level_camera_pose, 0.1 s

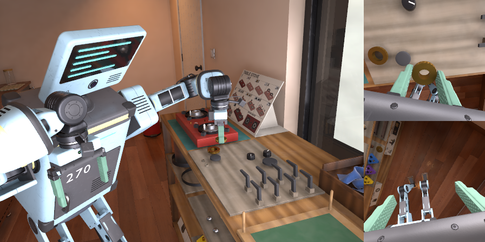R -269 370 600, 0 100 0, -60 0 -80, 110. L 119 442 1022, 0 100 -1, -11 -1 -99, 43. Base. Camera 1479, -3 33 94, 100 8 0
R433592400500600500440500420110 L530611505500600499489499401043 B500500500

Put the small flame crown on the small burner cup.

L530610517500600500496500400033
